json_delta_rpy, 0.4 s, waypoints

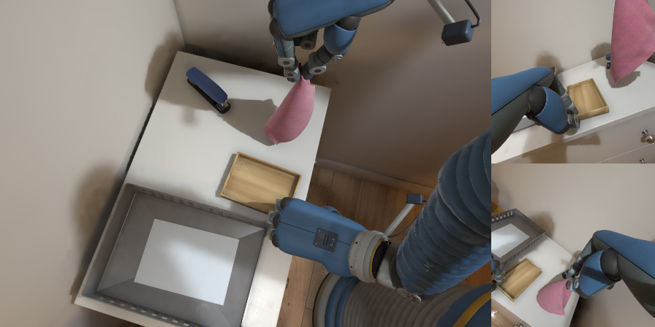R 729 160 294, 0 -1 -100, 60 80 -1, 0, tips 26 61 198, 35 84 201, 11 72 101, -19 69 90. L 539 259 32, 32 -1 -95, -66 -72 -22, 0, tips 26 -61 198, 30 -88 200, 11 -71 108, -19 -67 96. Camera 469 417 817, 27 -15 -95, -49 -87 0

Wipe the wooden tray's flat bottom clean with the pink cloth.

{"right": {"position": {"x": 0.1, "y": 0.0, "z": 0.0}, "thumb": {"thumb_x": 3.1, "thumb_y": 22.2, "thumb_z": -8.4}, "index": {"index_x": -0.1, "index_y": -24.5, "index_z": -10.0}, "middle": {"middle_x": 0.1, "middle_y": -0.5, "middle_z": 0.8}, "ring": {"ring_x": 0.0, "ring_y": 0.1, "ring_z": 0.0}}, "left": {"position": {"x": 0.0, "y": 0.1, "z": -0.1}, "rotation": {"roll": 0.0, "pitch": 0.0, "yaw": -0.2}, "thumb": {"thumb_x": 1.2, "thumb_y": -3.7, "thumb_z": -1.4}, "index": {"index_x": 0.9, "index_y": 5.8, "index_z": -0.8}, "middle": {"middle_x": 0.4, "middle_y": 0.0, "middle_z": -1.4}, "ring": {"ring_x": 0.0, "ring_y": 0.0, "ring_z": 0.1}}}
